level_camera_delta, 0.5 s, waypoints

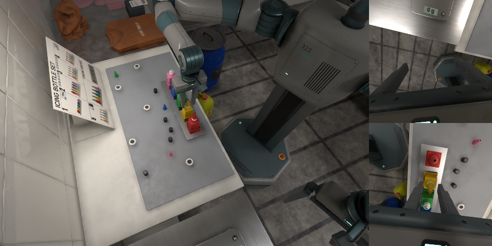R 28 736 517, 0 100 0, -93 0 -38, 40. L 343 579 40, 0 100 0, -69 0 73, 128. Base. Camera 876, 2 87 49, 100 -2 0

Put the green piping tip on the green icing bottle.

R497458503 L500500500500500500500 B500500500
